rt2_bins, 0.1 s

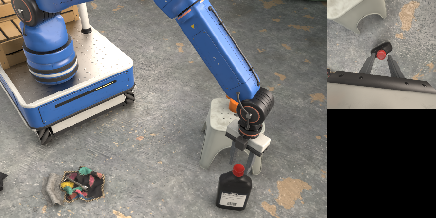R 1119 224 244, -1 0 -100, 99 16 -1, 48. Camera 1515 -403 1130, -59 45 -67, 60 80 0

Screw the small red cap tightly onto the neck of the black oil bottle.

0 128 128 128 128 128 128 203
